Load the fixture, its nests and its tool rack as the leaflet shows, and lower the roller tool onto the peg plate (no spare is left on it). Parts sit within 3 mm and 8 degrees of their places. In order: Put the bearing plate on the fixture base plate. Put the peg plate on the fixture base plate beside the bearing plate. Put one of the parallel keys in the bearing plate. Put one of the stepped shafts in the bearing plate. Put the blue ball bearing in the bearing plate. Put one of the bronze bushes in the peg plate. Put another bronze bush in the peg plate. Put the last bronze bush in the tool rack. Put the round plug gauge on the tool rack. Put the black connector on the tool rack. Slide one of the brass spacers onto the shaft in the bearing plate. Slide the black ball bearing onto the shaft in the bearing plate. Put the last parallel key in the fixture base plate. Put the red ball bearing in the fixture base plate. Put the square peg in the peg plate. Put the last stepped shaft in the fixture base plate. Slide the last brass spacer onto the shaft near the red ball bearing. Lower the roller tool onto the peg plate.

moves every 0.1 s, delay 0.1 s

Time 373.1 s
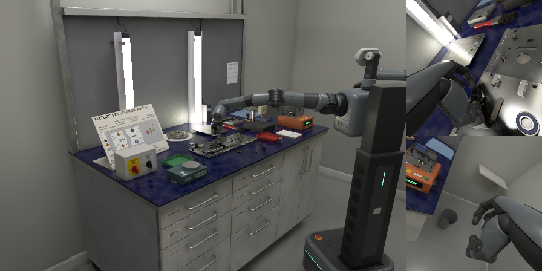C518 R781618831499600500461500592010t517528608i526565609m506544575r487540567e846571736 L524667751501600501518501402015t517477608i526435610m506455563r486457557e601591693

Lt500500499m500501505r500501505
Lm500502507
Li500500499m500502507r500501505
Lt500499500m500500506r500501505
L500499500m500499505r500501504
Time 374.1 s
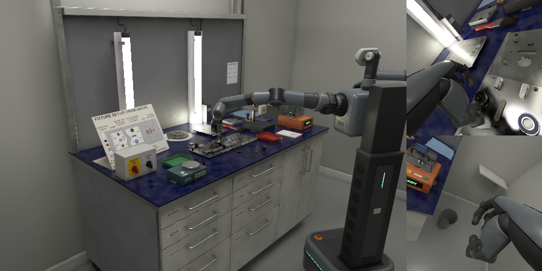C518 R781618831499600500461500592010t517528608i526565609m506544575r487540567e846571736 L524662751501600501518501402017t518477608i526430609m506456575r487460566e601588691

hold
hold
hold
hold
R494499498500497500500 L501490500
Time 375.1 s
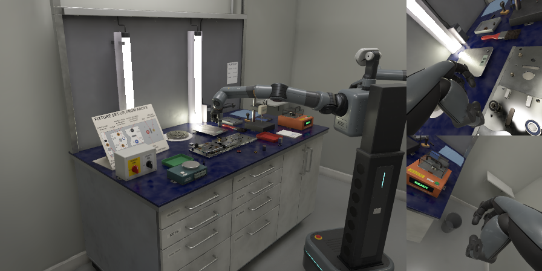C518 R773617829500600500448500586010t517528608i526565609m506544575r487540567e846573741 L524645751501600501518501402017t518477608i526430609m506456575r487460567e603582688

R464511493500482500500 L499447501
R464513493500482500500 L499447501500501501500
R464514493500482501500 L499448500
R463516493500482501500 L500448500
R463519493500483500500 L500452501
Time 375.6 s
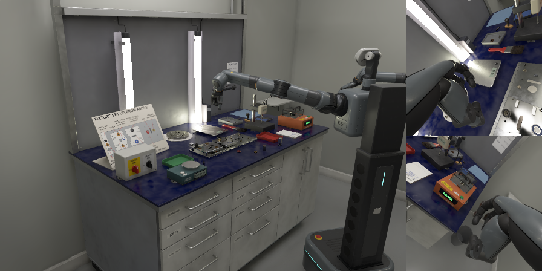C518 R754623826500600500423500564010t517528608i526565609m506544575r487540567e843578754 L524617751500600501518501402017t518477608i526430609m506456575r487460567e604577688

R465520494500483500500 L499457501
R470520495500485500500 L499467501
R475518495500488501500e488510518 L500476501499500501500
R481515495500491501500 L500486500
R487511497501494500500 L501494499500500500500
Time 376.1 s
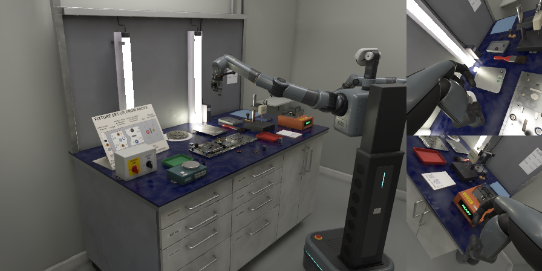C518 R736634823500600499408500539010t517528608i526565609m506544575r487540567e835586768 L524597751501600501518501402017t518477608i526430609m506456575r487460567e604577696

R493507498501497500500
L500501500
hold
hold
hold
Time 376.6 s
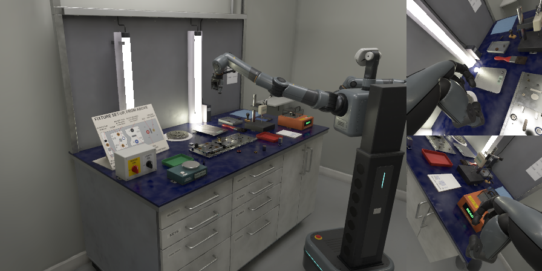C518 R733637822500600501406500534010t517528608i526565609m506544575r487540567e833588770 L525596751501600501518501402017t518477608i526430609m506456575r487460567e604577697

R500500500
hold
R500501501
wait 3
B500500497
B500500489
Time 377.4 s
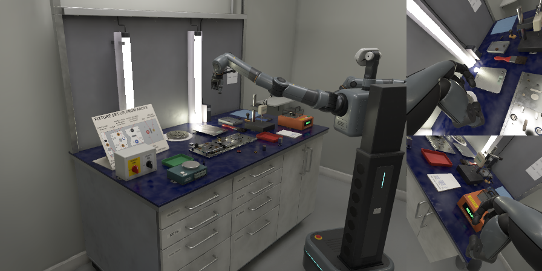C518 R733637822500600500406500534010t517528608i526565609m506544575r487540567e833588771 L525596751501600501518501402017t518477608i526430609m506456575r487460567e604577697

B500500476
R502500500 L501499502 B500500462
L502499503 B500500450
B500500441
L502499501 B500500434
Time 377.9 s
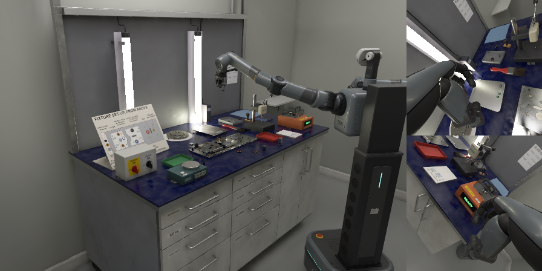C518 R749637821500600500411500545010t517528608i526565609m506544575r487540567e841588760 L534596776501600501506501400017t518477608i526430609m506456575r487460567e605577711

B500500429
R501500499 B500500424
L501500500 B500500421
B500500420
B500500423
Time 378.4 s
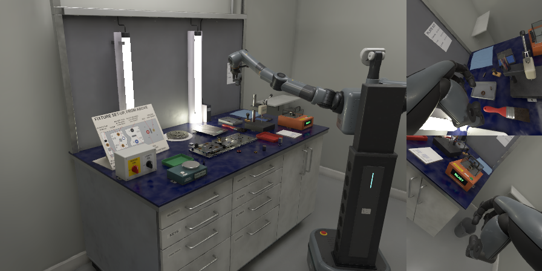C518 R785637811500600500427500568010t517528608i526565609m506544575r487540567e856588728 L566596827501600501479501402017t518477608i526430609m506456575r487460567e616577743

L500499500 B500500427
B500500433
R499499500 L499500499 B500500441
B500500451
L498500499 B500500462
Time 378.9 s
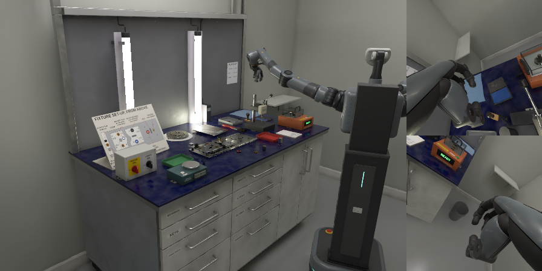C518 R814637794500600500446500584010t517528608i526565609m506544575r487540567e863588694 L606596864501600500455501411017t518477608i526430609m506456575r487460567e634577771

B500500474
L498500499 B500500487
R498500501 L497500499 B503500495
B511500497
B523500493
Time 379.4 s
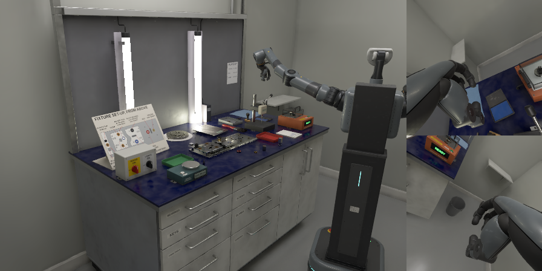C518 R821637788500600501452500588010t517528608i526565609m506544575r487540567e863588683 L617596872501600500449501414017t518477608i526430609m506456575r487460567e642577780

B535500489
B545499484
R503502503 B553499481
B559499479
B564499480
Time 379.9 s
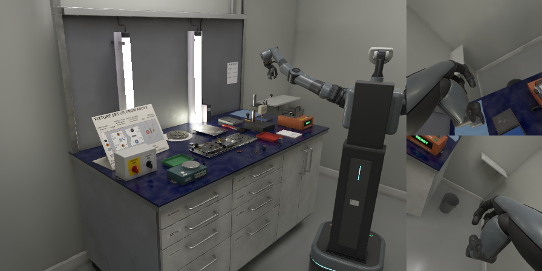C518 R837637804501600500456500590010t517528608i526565609m506544575r487540567e872588695 L638596898501600500444501417017t518477608i526430609m506456575r487460567e656577801

L500500500 B566499479
B566499479
B562499479
B558499480
B550499484
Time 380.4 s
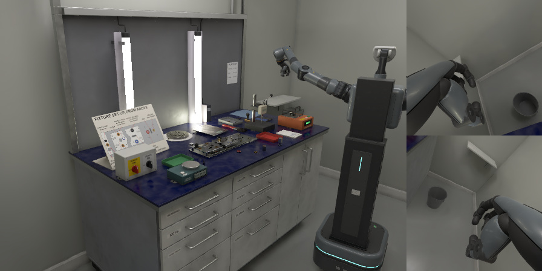C518 R863637825500600500463500593010t517528608i526565609m506544575r487540567e889588714 L672597935501600500438500421017t518477608i526430609m506456575r487460567e682577836

L498498497 B541499488
B531499491
B519500495
B508500500
B505500504
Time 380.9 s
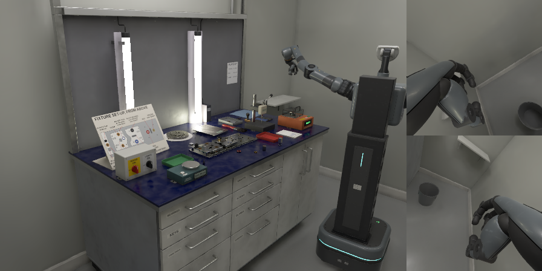C518 R877638835500600500467500594010t517528608i526565609m506544575r487540567e900588724 L691596952501600500435500424017t518477608i526430609m506456575r487460567e699577856

B511500508
B519500514
B528500519
B535501524
R500501503 L500502502 B542501528
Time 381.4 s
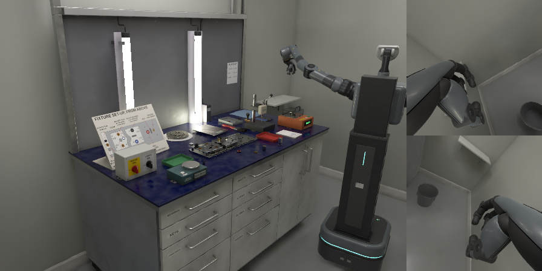C518 R878637847501600500463500593010t517528608i526565609m506544575r487540567e906588735 L687596955501600500439501421017t518477608i526430609m506456575r487460567e699577860

B548501532
B554502535
B559502540
L501501502 B563502542
B567502543
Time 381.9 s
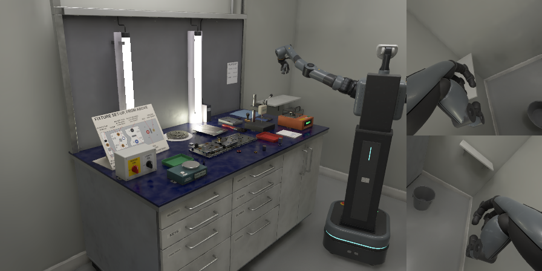C518 R880637883500600500451500587010t517528608i526565609m506544575r487540567e922588774 L676596965501600500450501414017t518477608i526430609m506456575r487460567e701577872

L499500500 B570503546
R499500500500499500500 B571503548
B571503547
B572503547
B571503547
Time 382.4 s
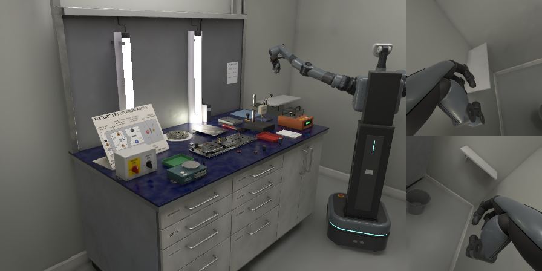C518 R876637932500600500436500577010t517528608i526565609m506544575r487540567e936589831 L661596977501600500465501406017t518477608i526430609m506456575r487460567e702577889

B569503545
B566503542
R500499499 B562503540
B558502537
B553502533
